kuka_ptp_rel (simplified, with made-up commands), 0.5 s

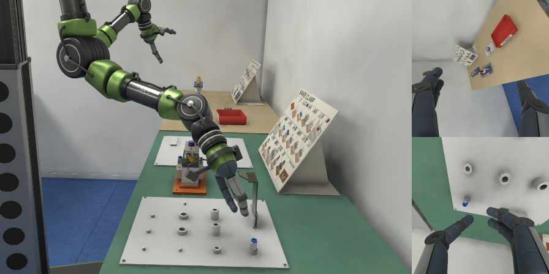R joints 42 3 75 -40 -36 -100, 454 -580 897, 38 -15 -91, 2 99 -15, 23, tips 0 -21 146, 12 19 147, -12 20 147. L joints 35 -4 130 0 -106 0, 469 490 1189, 71 50 -50, -41 -28 -87, 126, tips 0 75 145, 12 -74 147, -12 -74 147. Torso joints 825. Base. Camera 160 -1295 1282, 27 92 -28, 96 -27 4

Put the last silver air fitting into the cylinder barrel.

R: PTP_REL {A1 2.36, A2 4.74, A3 -9.25, A4 -3.28, A5 4.94, A6 3.60}
L: PTP_REL {A1 0.11, A2 -0.04, A3 0.05, A4 0.06, A5 0.00, A6 -0.07}
